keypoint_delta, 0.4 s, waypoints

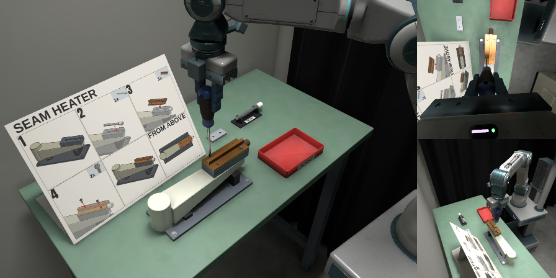R -3 458 649, 0 100 0, 75 0 -66, 31. Camera 730, -1 66 76, 100 1 0

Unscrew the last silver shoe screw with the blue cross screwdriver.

R500504499499500456501500546
